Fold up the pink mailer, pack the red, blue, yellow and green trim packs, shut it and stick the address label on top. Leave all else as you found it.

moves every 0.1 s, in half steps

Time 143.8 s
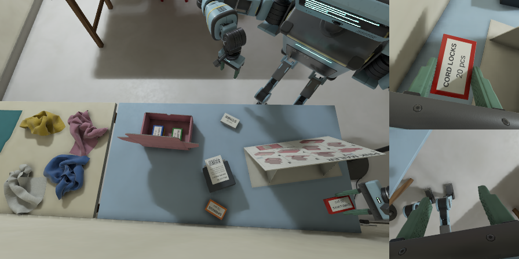C570 R530710398500600501423500563070e505663470 L621695248439578486477500597050e710676304

L500404503e477458498
L501404501e477460498
L503406503e474460498
L505410513e482460502
L502414527
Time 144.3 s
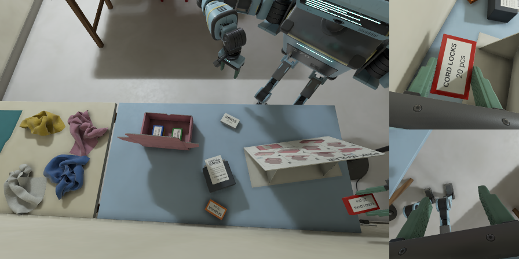C570 R530710398500600501423500563070e505663471 L621669250439578486477500597050e704665303

L502420542
L502430551
L501458534
hold
hold
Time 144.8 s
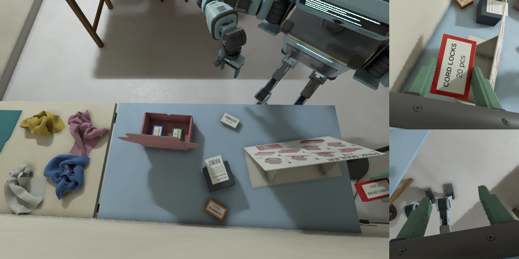C570 R530710398500600501423500563070e505663471 L622654259439578485477500597050e703659304

hold
hold
B500499500
L500500500 B501497501
B501495503
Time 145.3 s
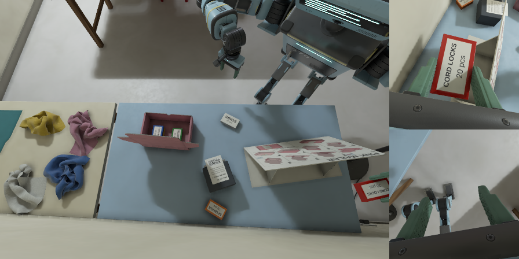C570 R529709398500600501422500563070e504663471 L621655259439578485477500597050e703659304

B502493504
B502491504
B503489505
B503487506
B504485507
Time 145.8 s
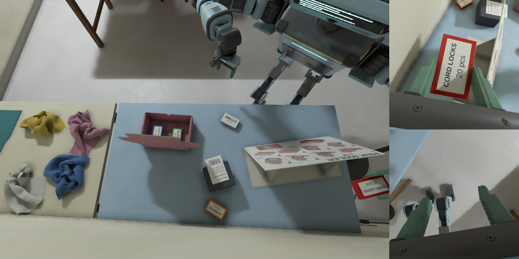C570 R524710398500600501421500562070e499663470 L619655261439578484475500597050e701659308

B504484508
B505482509
B505480510
B505478511
B506477511
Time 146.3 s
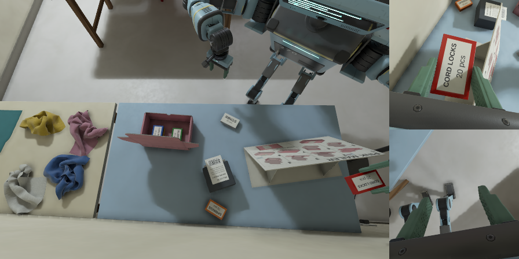C570 R516710399500600501419500559070e488663469 L616655265440578482471500596050e696659314

B507475512
B507474513
B507472514
B507471514
B508469515
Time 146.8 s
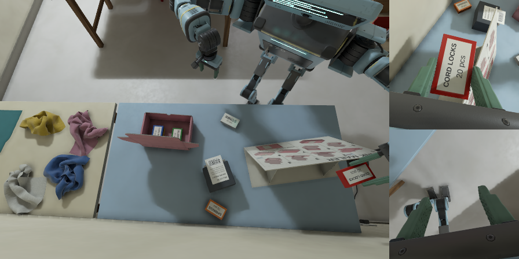C570 R504709398500600501416500554070e472663468 L611655270441578479466500594050e688659323

B508468516
B509467516
B509466517
B509465517
B509464518
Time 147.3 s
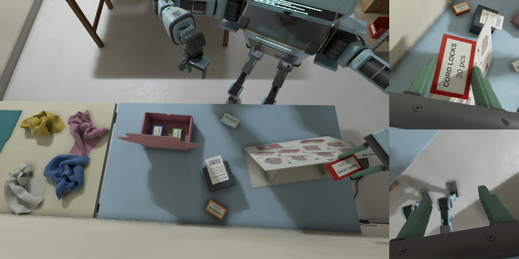C570 R489710397500600501413500549070e453663464 L604655275442578475460500592050e677659334

B510463518
B510462518
B510462519
B510462519
B511461519
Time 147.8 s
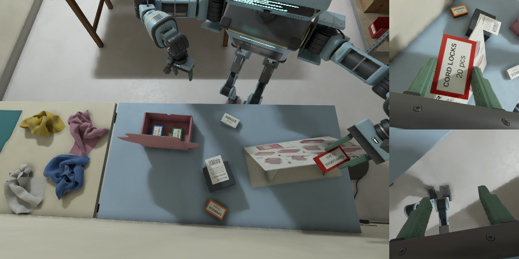C570 R472709394500600501409500542070e432663459 L596655281444578471454500589050e665659345

B511460519
B511460520
B510460520
B510460520
B510460519
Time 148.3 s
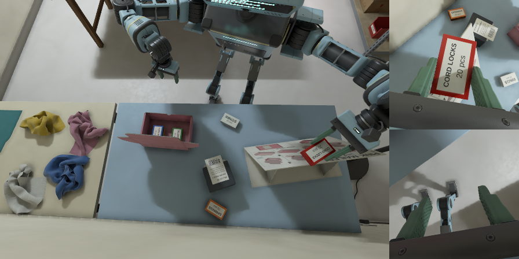C570 R455709390500600501406500535070e410663451 L587655287447578467447500585050e651659355

B511460519
B511461520
B510461520
B510461519
B510462518
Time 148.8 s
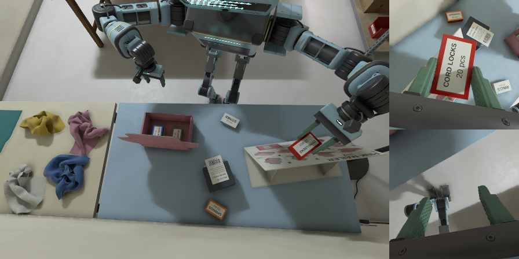C570 R439709385500600501404500528070e389663442 L578654292449578463441500581050e637659365

B510463518
B510463518
B510464518
B509465517
B509466517
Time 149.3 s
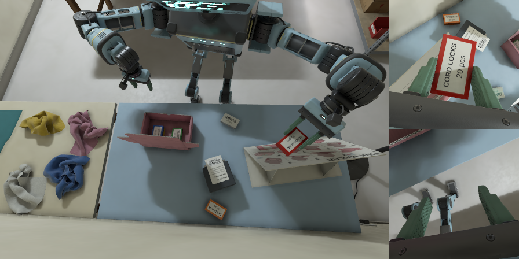C570 R424710379500600501402500522070e371663433 L569655295452578460436500577050e623659372

B508467516
B508468516
B508469515
B508471514
B507472514
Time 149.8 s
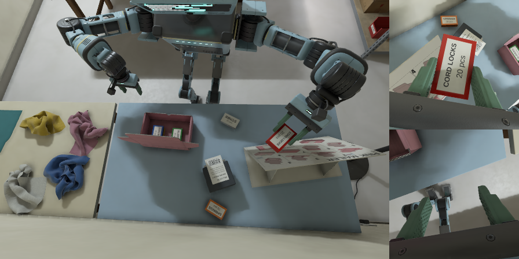C570 R411710373500600501401500516070e355663424 L561655298454578457431500573050e610659378

B507473513
B506475512
B506477511
B506479511
B505480510
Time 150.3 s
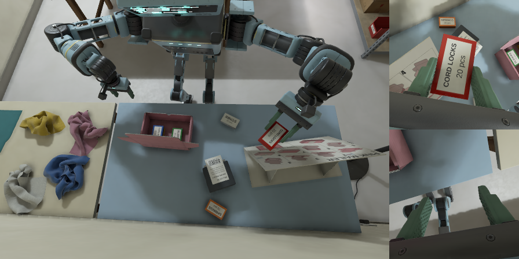C570 R402710368500600501401500512070e343663416 L555655300456578455428500570050e600659382

B504482509
B504484508
B504485507
B503487506
B503489505
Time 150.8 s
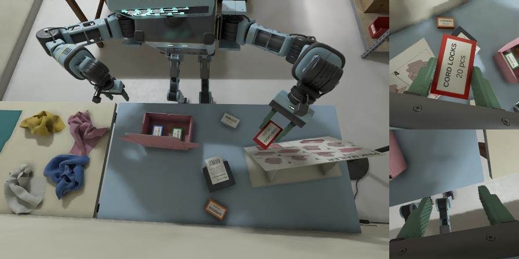C570 R397710365500600501400500509070e336663411 L551655301458578454426500568050e594659385

B502492504
B502494503
B501495503
hold
hold
